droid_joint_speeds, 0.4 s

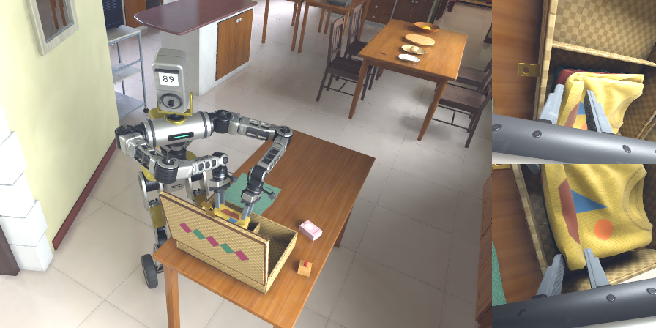R joints 91 -15 -104 99 -110 92 78, 324 110 100, 40 -12 -91, 54 -77 34, 32. L joints 78 60 -87 114 -97 65 89, 434 189 101, 17 -29 -94, 55 -77 34, 32. Torso joints 386. Base. Camera 1478 -411 1287, -70 39 -60, 43 90 8

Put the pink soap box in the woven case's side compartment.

[0.03, 0.04, 0.10, 0.04, 0.05, 0.00, -0.01, 0.71, 0.08, -0.01, 0.02, 0.01, 0.06, 0.15, 0.02, 0.71, 0.000, 0.000, 0.000, 0.000]
